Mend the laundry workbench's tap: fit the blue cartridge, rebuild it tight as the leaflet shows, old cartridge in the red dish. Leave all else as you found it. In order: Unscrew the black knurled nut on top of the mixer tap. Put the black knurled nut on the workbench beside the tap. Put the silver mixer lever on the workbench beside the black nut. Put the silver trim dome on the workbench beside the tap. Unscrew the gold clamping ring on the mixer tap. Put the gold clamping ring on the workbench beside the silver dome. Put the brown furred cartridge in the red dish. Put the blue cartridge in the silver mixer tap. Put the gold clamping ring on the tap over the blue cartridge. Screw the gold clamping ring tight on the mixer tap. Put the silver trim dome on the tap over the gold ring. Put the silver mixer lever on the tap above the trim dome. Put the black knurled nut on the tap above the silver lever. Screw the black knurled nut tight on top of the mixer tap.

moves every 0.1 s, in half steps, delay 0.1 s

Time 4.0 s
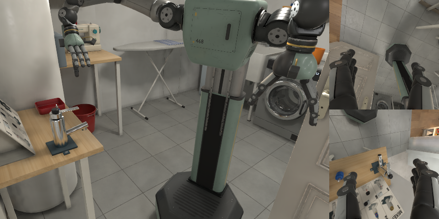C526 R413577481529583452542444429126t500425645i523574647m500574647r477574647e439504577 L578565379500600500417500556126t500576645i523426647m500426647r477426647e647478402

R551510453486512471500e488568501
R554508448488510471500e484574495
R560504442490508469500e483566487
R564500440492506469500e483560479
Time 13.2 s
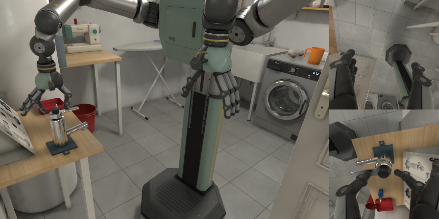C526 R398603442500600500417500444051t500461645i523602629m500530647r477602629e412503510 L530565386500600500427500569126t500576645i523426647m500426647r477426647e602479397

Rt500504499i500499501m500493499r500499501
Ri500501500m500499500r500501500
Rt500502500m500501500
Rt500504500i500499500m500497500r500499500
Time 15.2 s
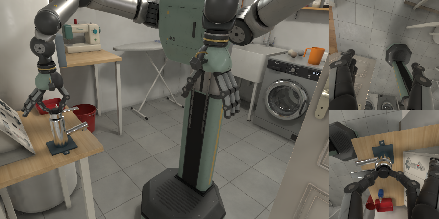C526 R398604442500600500417500444021t500479645i523597634m500517646r477597634e411504511 L530565386500600500427500569126t500576645i523426647m500426647r477426647e602479397

Rt500509497i500496503m500488496r500495503
Rt500510496i500497502m500487495
Rt500511496i500497502m500485494r500497502
R502500502500492500500t500512496i500497502m500484494
R502500502500468500500t500513496i500497502m500482494r500498502e500508494
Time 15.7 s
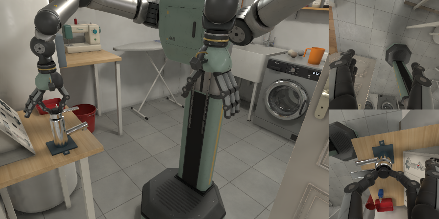C526 R398604442500600500417500444020t500479644i523593637m500517645r477592637e411504511 L530565386500600500427500569126t500576645i523426647m500426647r477426647e602479397

R502500502500440500500t500514495i500497502m500481493r500498502
R502500502500418500500m500480492r500497502
R502500502500402500500t500515494i500498501m500479491r500498501
R502500502500398500500t500516494i500497501m500478491
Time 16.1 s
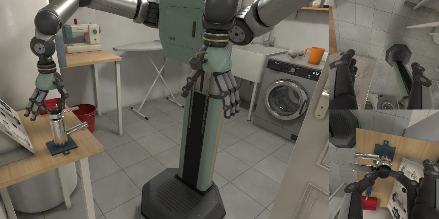C526 R398604442500600500455500411020t500479644i523590639m500517646r477589639e412503510 L530565386500600500427500569126t500576645i523426647m500426647r477426647e602478397

R502500504500398500500t500517494i500497502m500477490r500498501e502502494
R502500504500396500500t500518493m500476489r500497502
R502500502500398500500i500498502m500474488r500496502e502502496
R502500502500396500500t500519492i500497502m500473487e502504494
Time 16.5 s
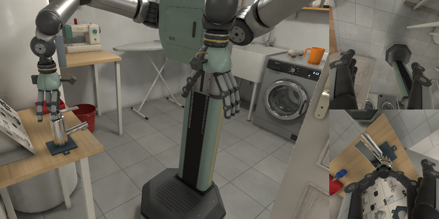C526 R398604442500600500532500405019t500480644i523587641m500517645r477587641e412502510 L530565386500600500427500569126t500576645i523426647m500426647r477426647e602479397

R500500504500396500500m500472487r500497501e500506496
R500500502500396500500t500520491m500471486r500498501e500506494
R500500502500396500500t500521491i500498501m500470485r500497501e502502494
R500498504500398500500e500506496
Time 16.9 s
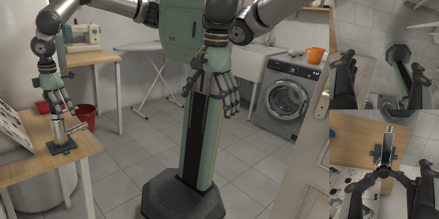C526 R398604442500600500590500456019t500480644i523584642m500517645r477583642e412502510 L530565386500600500427500569126t500576645i523426647m500426647r477426647e602479397

R502498504500398500500t500522490i500498501m500468483r500497502
R502498502500396500500e502502494
R502498502500396502500t500523489i500497501m500467482r500498502
R500498502498396502500e502500494
